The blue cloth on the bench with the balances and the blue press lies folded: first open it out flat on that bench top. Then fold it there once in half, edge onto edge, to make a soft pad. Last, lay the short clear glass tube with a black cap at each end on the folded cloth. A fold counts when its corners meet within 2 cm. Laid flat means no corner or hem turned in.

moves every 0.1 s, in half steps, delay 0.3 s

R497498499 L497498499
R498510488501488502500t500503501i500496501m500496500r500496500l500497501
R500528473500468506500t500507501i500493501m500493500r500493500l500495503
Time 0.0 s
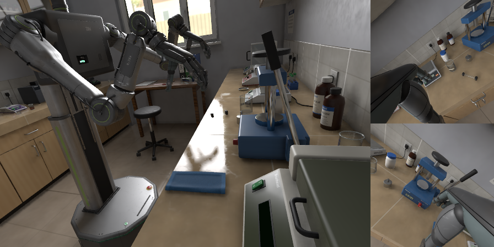C522 R492534422500600500596500471114t518487647i525624648m505625649r485625645l467623622e415546424 L513520567500600500404500529114t518513647i525376648m505376649r485375645l467377622e457523630

R501544458499450509500t500510501i500491500m500490500r500490500l500493504
R503552451499442511500t500510500i500491500m500490500r500490500 L497496497
R503552451499440511500t500510500i500491500m500490500r500490500l501494503
R503552451499440511500t500510500i500490500m500490500r500490500l500494502
R504552453499440511500t500511500i500489500m500489500r500490500l500493503 L496498501
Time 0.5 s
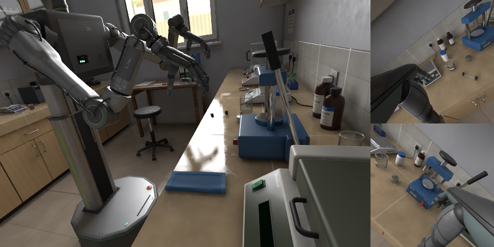C522 R493538418496600499599504489100t518497648i525614649m505615649r485616645l467617626e413545417 L513520567500600500404500529114t518513647i525376648m505376649r485375645l467377622e457523630

R504554453499440511500t500511500i500489500m500489500r500489500l500492502
R504554453499440511500t500510500i500490500m500489500r500489500l500490501
R503552451499440509500t500509500i500490500m500489500r500489500l500490500
R501552451496440508500t500509500i500490500m500489500r500490500l500490500
R502552453494440508500t500509500i500494500m500494500r500494500l500490500
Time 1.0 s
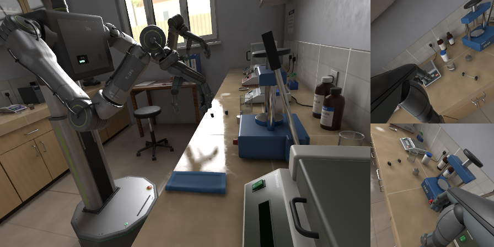C522 R494550408488599494593513533067t518513648i525597649m505598649r485599645l467604630e409542403 L513520567500600500404500529114t518513647i525376648m505376649r485375645l467377622e456523630

R500554456492440507500t500509500i500494500m500495500r500495500l500495500
R500552456492440507500t500503500i500496500m500496500r500496500l500496500
R500552456491440505500i500498500m500499500l500496500
R500552454489440506500t500505499i500496500m500498500r500498500
R500552454489440506500t500502500i500499500m500499500l500499500
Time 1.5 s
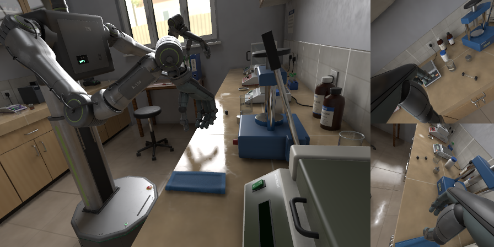C522 R495562397486598484569521570040t518527648i525585649m505585649r485586645l467590630e411536397 L513520567500600500404500529114t518513647i525376648m505376649r485375645l467377622e456523630

R500552456490440507500t500503499i500498499l500499500
R499540465493452504500t500499500i500501500
R498522480495470504500
hold
hold
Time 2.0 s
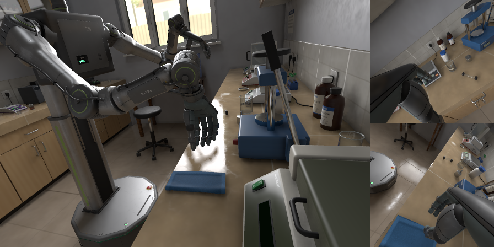C522 R495574387490596472531529590034t518530648i525581649m505583649r485583645l467586630e417530397 L513520567500600500404500529114t518513647i525376648m505376649r485375645l467377622e456523630

hold
hold
hold
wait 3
R496498499
R496508499e504506501 L497508499e503516491
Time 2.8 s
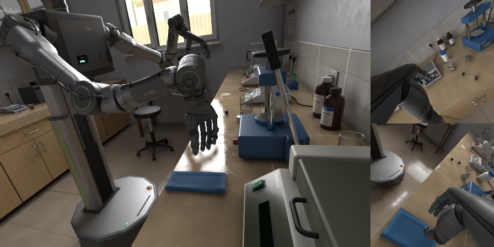C522 R495576385492595470523531592036t518529648i525583649m505583649r485583645l467586630e419528398 L513520567500600500404500529114t518513647i525376648m505376649r485375645l467377622e456523630

R496526499e504524501 L497526499e503534491
R497546499e504540501 L497546499e501552491
R497556499e505548503 L497556499e499560492
R497554499e505548503 L498554501e500560494
R498542501e504544501 L496542501e504550494
R496524499 L496522499
L496506499
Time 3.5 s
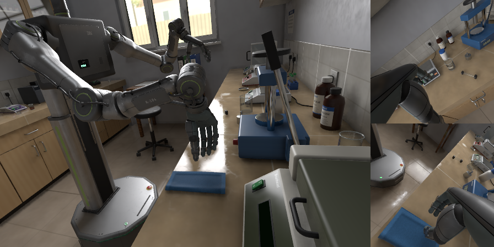C522 R495582385492595470523531592036t518529648i525583649m505583649r485583645l467586630e419534398 L513527567500600500404500529114t518513647i525376648m505376649r485375645l467377622e456529630

R497498499
hold
hold
hold
Rt500492500i500494500m500494500r500494500l500494500
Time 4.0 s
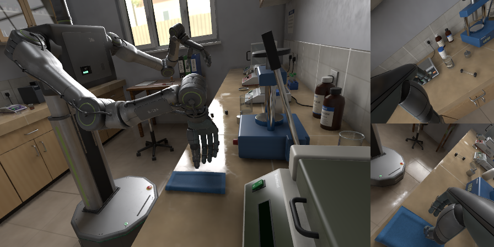C522 R495588385492595470523531592036t518529648i525583649m505583649r485583645l467586630e419540397 L513533567500600500404500529114t518513647i525376648m505376649r485375645l467377622e457535630

Rt500488500i501494500m499494501r499494501l499492500
Ri501494500m499494501r499494501l499492500
Ri500494500m500493500r500493500l500492500
Rt500498500i500494500m501492499r501492499l501493500
Ri499494500m501493499r501493499
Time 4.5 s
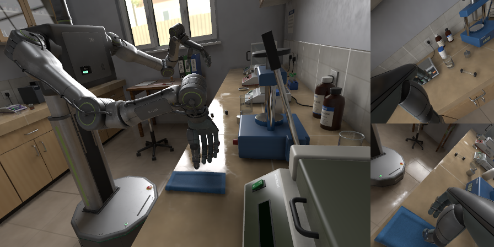C522 R495588385492595470523531592039t518520648i525577650m504578650r485578645l466579630e419540398 L513533567500600500404500529114t518513647i525376648m505376649r485375645l467377622e457535630

Ri500495499
Ri500497500
hold
hold
hold
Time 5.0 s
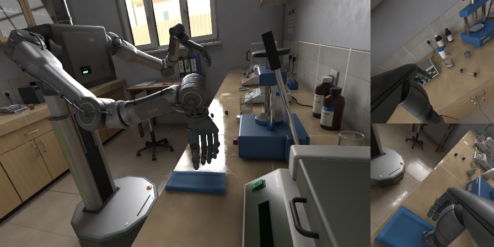C522 R495588385492595470523531592033t518517648i525568649m505568649r485568645l467571630e419540398 L513533567500600500404500529114t518513647i525376648m505376649r485375645l467377622e456535630

hold
R496516506
R494532513
R492540513
R495536510
R497528503
R497522503
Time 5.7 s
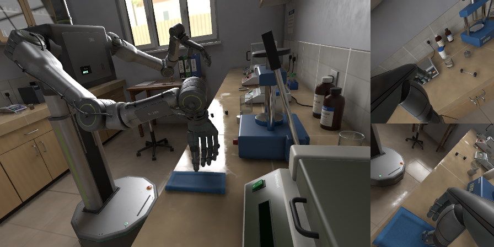C522 R495591386492595470523531592033t518517648i525568650m505568649r485568645l467571630e418541398 L513533567500600500404500529114t518513647i525376648m505376649r485375645l467377622e456535630

R496514499
Ri499505501
R496512495500502500500i499508502m499502501
Ri499509502m499503502
Ri500511503m498504503
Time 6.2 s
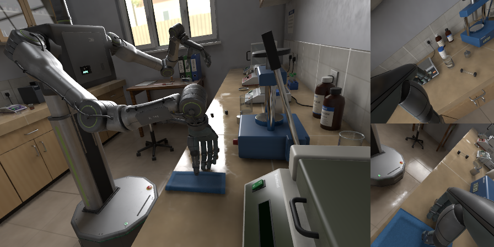C522 R495595388492595470523531592030t518517648i525564648m505566648r485568645l467571630e418543400 L512533567500600500404500529114t518513647i525376648m505376649r485375645l467377622e456535630

R496508495i501513503m499506503
R494500489508500498500i502513504m499507504
R491492484515500495500i503511503m501508504
R489490480515500495500m502508503
R486494477511500496500i502506502
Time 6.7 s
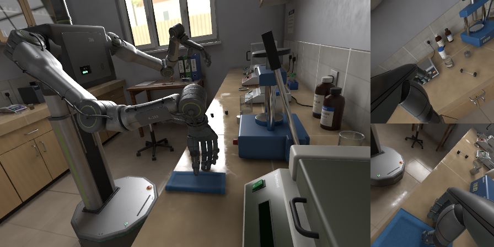C522 R495595387492595470523531592031t518517648i524566648m504567649r485568645l467571630e418543400 L512533567500600500404500529114t518513647i525376648m505376649r485375645l467377622e457535630

R488496476508500499500i500499501m501500499
R488496476510500499500i499494499m500495497
R490492476516502497500m500496497
R493490477521502493500m500498499
R493490483517500494500
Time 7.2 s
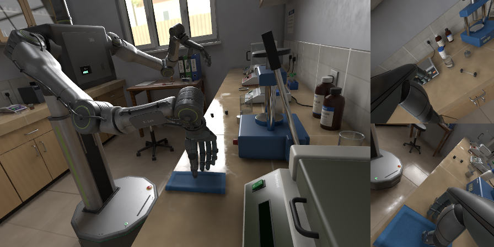C522 R493594384495598479524521595038t518517648i527573651m506573651r485568645l467571630e416542395 L513533567500600500404500529114t518513647i525376648m505376649r485375645l467377622e456535630

R495494491
hold
hold
hold
hold
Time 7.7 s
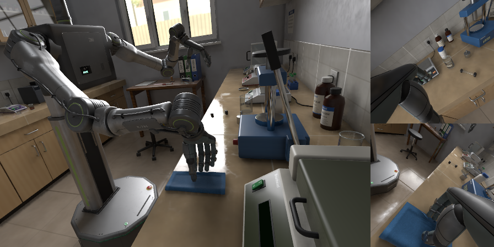C522 R493593380497599490524511596035t518517648i526569650m506570649r485568645l467571630e415538390 L513533567500600500404500529114t518513647i525376648m505376649r485375645l467377622e456535630

hold
R496498501
R494498502
hold
hold
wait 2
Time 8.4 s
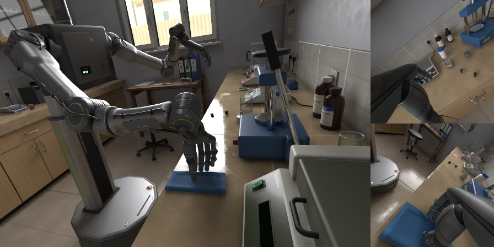C522 R493593381497599490524511596035t518517648i526569650m506570649r485568645l467571630e415538390 L513533567500600500404500529114t518513647i525376648m505376649r485375645l467377622e457535630

Rt500516500i499490497m500489494r500497500l500497500
Ri499489496m500488494
Rt500513500m500489494
Ri499496498m500493495
Ri499497498m500495496
Ri500497498m500497497
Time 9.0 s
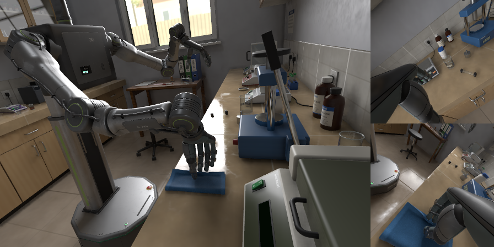C522 R492593381497599490524511596011t518531648i525559647m506559644r485566645l467568630e415539390 L513533567500600500404500529114t518513647i525376648m505376649r485375645l467377622e457535630

Ri500498498
Ri500498498
Ri500498498
Ri500497497
hold
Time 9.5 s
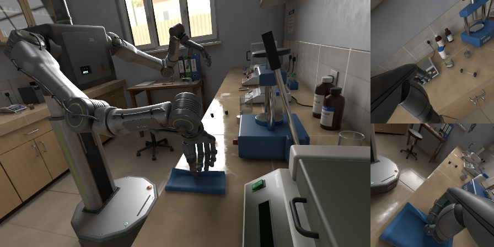C522 R492593381497599490524511596002t518533648i524555643m506553639r485565645l467568630e415539390 L513533567500600500404500529114t518513647i525376648m505376649r485375645l467377622e457535630

hold
Rt500502500
Rt501516499
Rt501518497
Rt502520495
Rt502521494
hold
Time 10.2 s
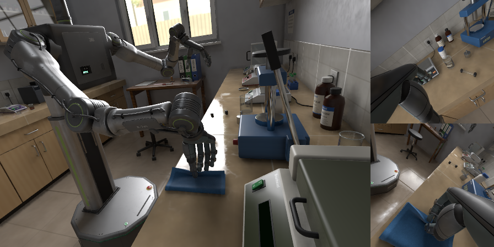C522 R492593381497599490524511596000t518538649i525554641m506553639r485565645l467568630e415539390 L513533567500600500404500529114t518513647i525376648m505376649r485375645l467377622e456535630

hold
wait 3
R494490496485500500500
R493482492470502503500
R488478483458502505500
R488478475455502504500
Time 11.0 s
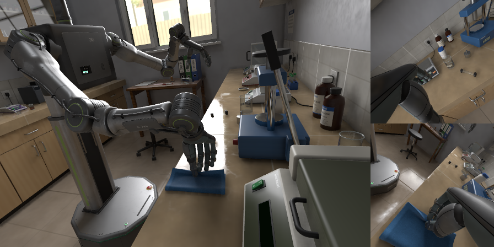C522 R492593381497599490524511596000t519542649i525557642m506554639r485565645l467568630e415539390 L513533567500600500404500529114t518513647i525376648m505376649r485375645l467377622e456535630

R484484463456502506500
R485488452459502505500
R482494445464502505500
R482500437470500503500
R479504429478500503500
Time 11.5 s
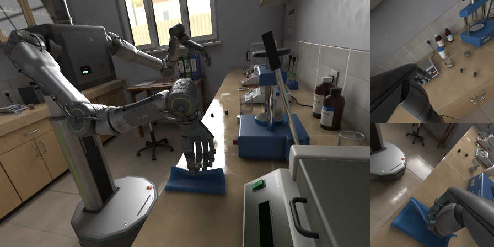C522 R490589375494593464525536590000t519542649i525557642m506554639r485565645l467568630e413543393 L513533567500600500404500529114t518513647i525376648m505376649r485375645l467377622e457535630

R477508423484500501500
R477512421490500501500
R477512423
R479512429
R481508435
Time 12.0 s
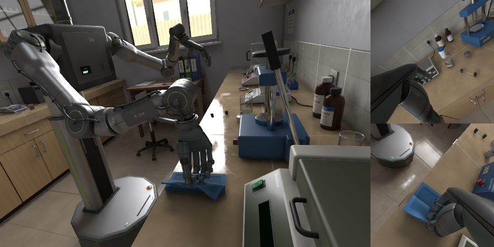C522 R487589361491583445524555580000t519542649i525557642m506554639r485565645l467568630e411544392 L513533567500600500404500529114t518513647i525376648m505376649r485375645l467377622e456535630

R484508442
R486506450
R490504468
hold
L498498501
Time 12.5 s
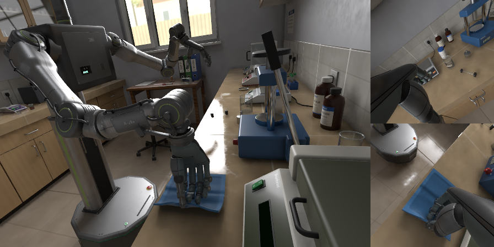C522 R483592346491582443524557579000t519543649i525557642m506554639r485565645l467568630e409540385 L513533567500600500404500529114t518513647i525376648m505376649r485375645l467377622e456535630

hold
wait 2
R496496501t499498499i500514507m499518510r500506500l501506500
R496494501t499494499i499522508m498525512r500509500l500508500
R497488503t499489499i499526506m498525509r500509500l500508500
R499484504502500499500t500488500i499514501m500513501r500510500l500509500
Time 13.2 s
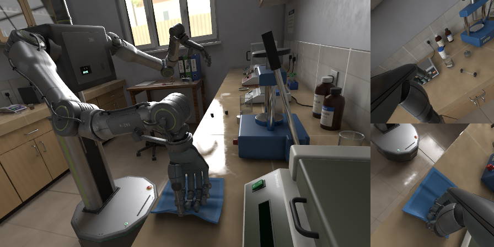C522 R482593341491582443524557579000t519543649i525557642m506554639r485565645l467568630e409538383 L513533567500600500404500529114t518513647i525376648m505376649r485375645l467377622e456535630

R502476512506500500500t500493500i500505499m501505499r500508500l500508500
R504470520508500499500m501501499
R509462535513500500500t500500501i501498500m500499500
R513460553515500500500
R519464572519500500500
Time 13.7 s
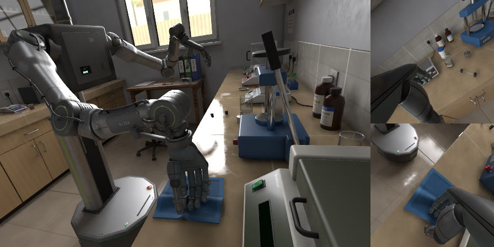C522 R482591342491583444524556579034t518531647i524583650m505582649r485580645l467581630e409538383 L513533567500600500404500529114t518513647i525376648m505376649r485375645l467377622e457535630

R523470585519500500500
R528476594519500500500
R530478600519500500500
R531482603521500500500
R527482596519500500500
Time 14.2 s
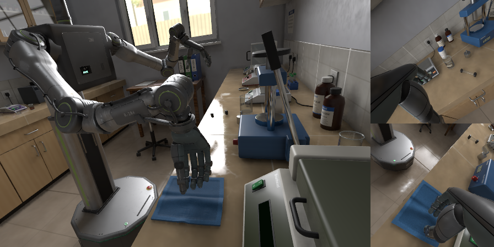C522 R486584354492588454524547585032t518531648i525581650m505581649r485581645l467583630e412536385 L513533567500600500404500529114t518513647i525376648m505376649r485375645l467377622e456535630

R518488570515500501500
hold
hold
hold
hold
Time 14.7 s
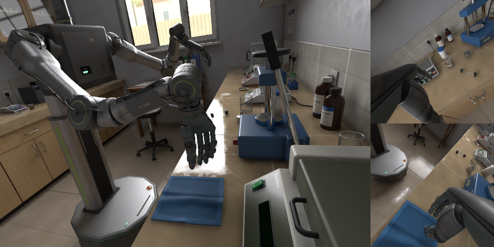C522 R492580375492594466523535591032t518531648i525581650m505581649r485581645l467583630e417537392 L513533567500600500404500529114t518513647i525376648m505376649r485375645l467377622e457535630

hold
hold
Rt500486499i500494500m500494501r499494501l499492500
hold
Rt500489500i500494501m500493501r499494501l500492500
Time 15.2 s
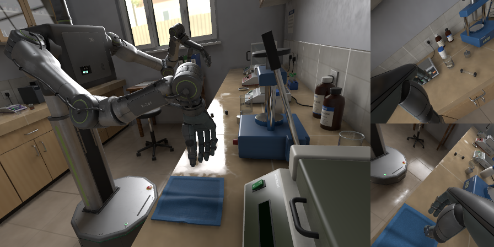C522 R492580376491594467523534591032t518531648i525581650m505581649r485581645l467583630e418537392 L513533567500600500404500529114t518513647i525376648m505376649r485375645l467377622e456535630

Ri500494500m500492499r500492499l501494500
Ri500493499m500493498r501493499
R498498501i500494499m500495499
hold
hold
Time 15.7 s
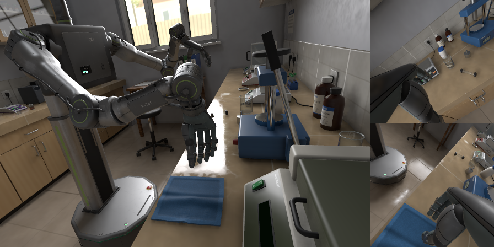C522 R492580376491594467523534591037t517517648i525572650m505571650r484571645l466572630e418537392 L513533567500600500404500529114t518513647i525376648m505376649r485375645l467377622e456535630

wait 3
R494528513511498496500
R491558524521498493500
R490576526525498494500
R493568519521500493500
R494552508513500496500
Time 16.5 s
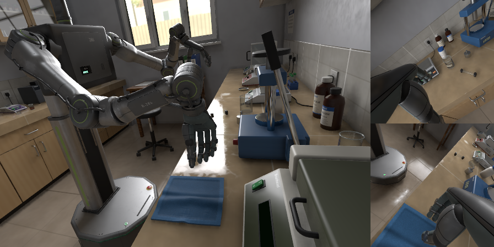C522 R493581377492594468523533592033t518517648i525568649m505567649r485569645l467571630e418537392 L513533567500600500404500529114t518513647i525376648m505376649r485375645l467377622e456535630

R493536498
R493518490
R492506482
R490502476504500499500
R491500473508500498500i500502501
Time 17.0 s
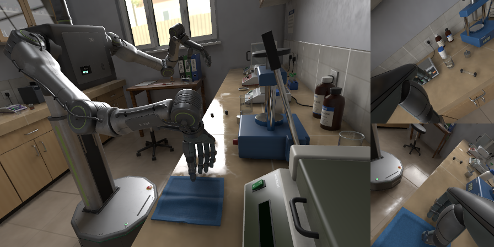C522 R492595381495598481523519595033t518517648i525567649m505567649r485569645l467571630e414541392 L513533567500600500404500529114t518513647i525376648m505376649r485375645l467377622e456535630

R492498475514500498500i499503501
R493496477518500496500
R493496483513500496500
Ri500499499
R496496499i501498499
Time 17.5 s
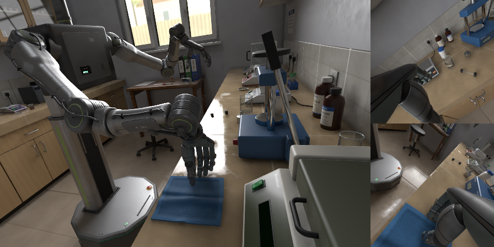C522 R491595377496599486523515596033t518517648i525568650m505567649r485569645l467571630e414538390 L513533567500600500404500529114t518513647i525376648m505376649r485375645l467377622e456535630

hold
hold
hold
hold
Rt500505500i500498500m500499500r500498500
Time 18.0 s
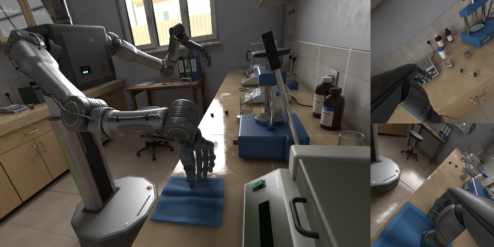C522 R490595375498600492524509597033t518517648i525568649m505567649r485569645l467571630e414536387 L513533567500600500404500529114t518513647i525376648m505376649r485375645l467377622e457535630

Rt500517499i499489495m501489494r500497500l501497500
Rt500516500i499490496
Ri500492497m500492495
Ri500495497m500496496
hold
Rm500498497
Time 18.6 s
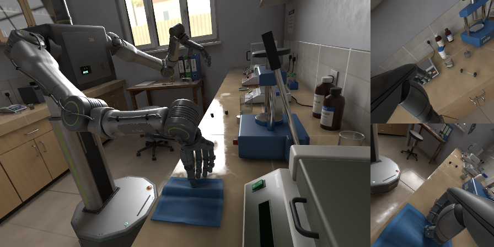C522 R490595375498600491524509597008t518532648i524558645m506557644r485566645l468569630e414536387 L513533567500600500404500529114t518513647i525376648m505376649r485375645l467377622e456535630

Ri500498498m500498497
Ri500498498
hold
hold
Rt500503500
Rt501518497
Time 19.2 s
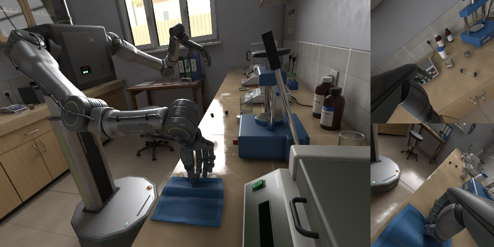C522 R490595375498600491524509597001t518533648i524552640m506553638r485566645l468568630e414536387 L513533567500600500404500529114t518513647i525376648m505376649r485375645l467377622e456535630

Rt502519496
Rt502519496
Rt503519495
hold
hold
hold
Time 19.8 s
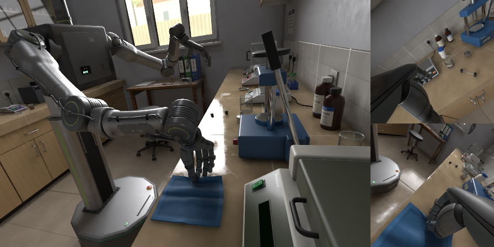C522 R490595375498600491524509597000t518543648i525555642m506555639r485566645l468568630e414536387 L513533567500600500404500529114t518513647i525376648m505376649r485375645l467377622e456535630

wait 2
R496486499488500502500
R492476496473500502500
R491470490461500504500
R488474483458502505500
R490478474459502505500
R487484466461502504500
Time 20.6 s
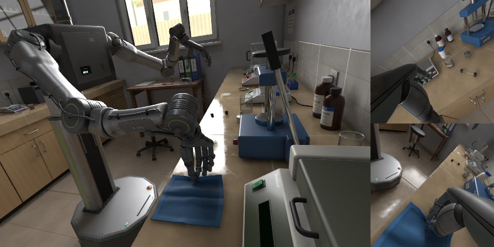C522 R490592375497598483523518596000t518545648i525556643m505555639r485566645l468568630e413538388 L513533567500600500404500529114t518513647i525376648m505376649r485375645l467377622e456535630

R488488456463500503500
R484494450468500504500
R484500442472502503500
R482504438478502503500
R481508433484502501500
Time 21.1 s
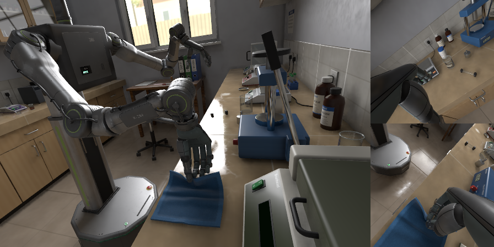C522 R488588367494589455523545586000t518545648i525556643m505555639r485566645l468568630e411543391 L513533567500600500404500529114t518513647i525376648m505376649r485375645l467377622e457535630

R481510435490500501500
R485508452
hold
R496498495
hold
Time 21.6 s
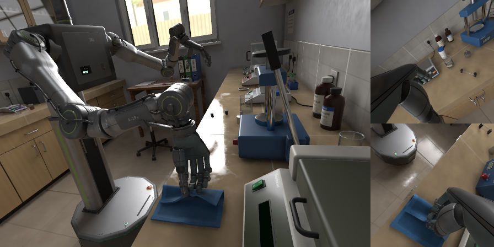C522 R484590353491582444523557579000t518545648i525556643m505555639r485566645l468568630e410543388 L513533567500600500404500529114t518513647i525376648m505376649r485375645l467377622e456535630

hold
R494502481500502500500
R492504461500504500500
R487506447500506500500
R488504449
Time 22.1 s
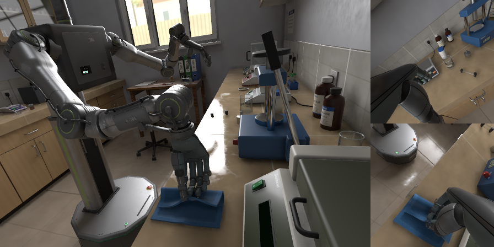C522 R484590351492582443523557579000t518545648i525556643m505555639r485566645l468568630e409542387 L513533567500600500404500529114t518513647i525376648m505376649r485375645l467377622e456535630

R488504456499504498500
R490502461
R491500473
hold
hold
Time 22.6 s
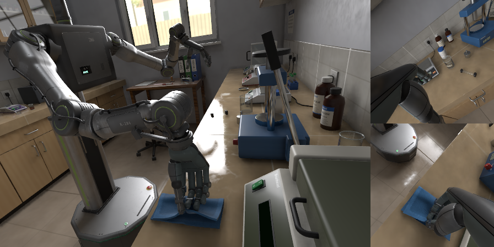C522 R482592341490582444526557578000t518545648i525556643m505555639r485566645l468568630e409538383 L513533567500600500404500529114t518513647i525376648m505376649r485375645l467377622e456535630

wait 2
Rt500495500i500516507m499516510r500506500l500505500
R496494501t500491500i500523508m499524512r500509500l500507500
R497490503t499484500i500523506m500524509r500509500l500511500
R499484504504500499500i500512501m500513501r500510500l500511500
R501476510508500499500t500494500i500506499
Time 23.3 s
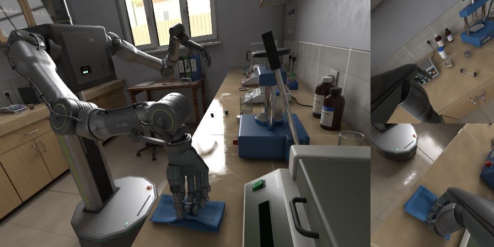C522 R481592338490582443526557578000t519546647i525559645m505559642r485567645l468569630e409537382 L513533567500600500404500529114t518513647i525376648m505376649r485375645l467377622e456535630

R504468518513500500500
R508462533518500498500i500500499m500500499
R513458546525498498500m500498499
R521460565528498497500i500498500
R525464578533498498500m500499500
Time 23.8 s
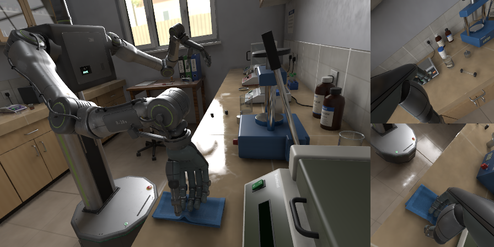C522 R482589340490584447526554580034t518531648i525582649m505583650r485581645l468583630e409535381 L513533567500600500404500529114t518513647i525376648m505376649r485375645l467377622e456535630

R529470589535500497500
R528474588535500497500
R518482563525500498500
hold
R501496510
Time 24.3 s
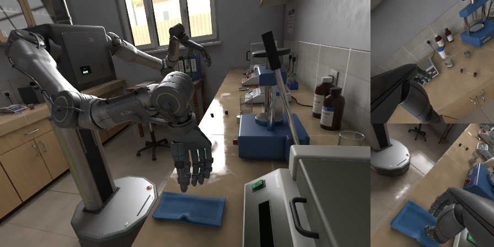C522 R487581354492593465526536590032t518531648i525580649m505581649r485581645l468583630e413531382 L513533567500600500404500529114t518513647i525376648m505376649r485375645l467377622e456535630

R499498503
hold
hold
hold
R507486542502498499500t500496500i500504500m500504500r500505500l500504500
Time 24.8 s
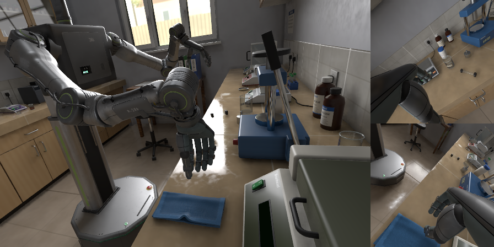C522 R489580363493597475526526593032t518531648i525580649m505581649r485581645l468583630e415530383 L513533567500600500404500529114t518513647i525376648m505376649r485375645l467377622e457535630

R520472582503496497500t500492500i500508500m500507500r500508500l500508500
R529462617505494496500t500492500i500508500m500508500r500508500l500508500
R532458624504494494500
R530460625507494496500
R532460624507494496500
R531460622507494496500
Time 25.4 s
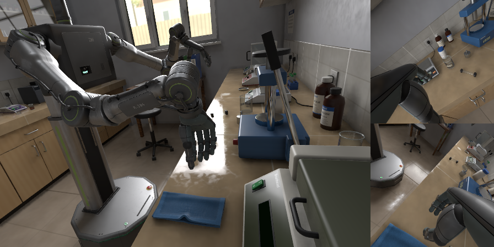C522 R493576373495597476524524594046t518524648i525588649m505587649r485588645l468591630e416533387 L513533567500600500404500529114t518513647i525376648m505376649r485375645l467377622e456535630

R531460622507492496500
R531460622507492496500
R531460622507494496500
R531460622507494496500
R531460622507494496500
